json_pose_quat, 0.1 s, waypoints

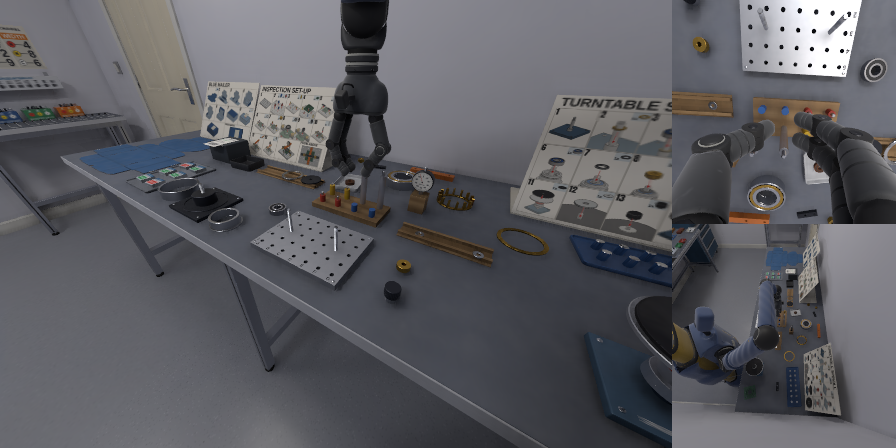R 637 -81 134, 0 0 -100, 59 81 0, 23, tips 0 -24 176, 15 22 178, -15 22 178. Base. Head -3 34. Camera 142 -8 314, 83 -4 -56, -5 -100 0
{"arm": {"position": [0.637, -0.081, 0.134], "rotation": [0.001, 0.311, 0.950, -0.001], "gripper": 0.023, "thumb": [0.000, -0.024, 0.176], "index": [0.015, 0.022, 0.178], "middle": [-0.015, 0.022, 0.178]}, "base": [0.000, 0.000, 0.000], "head": [-0.053, 0.594]}

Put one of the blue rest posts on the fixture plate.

{"arm": {"position": [0.638, -0.081, 0.113], "rotation": [0.001, 0.305, 0.952, -0.001], "gripper": 0.022, "thumb": [0.000, -0.024, 0.177], "index": [0.015, 0.023, 0.178], "middle": [-0.015, 0.023, 0.178]}}
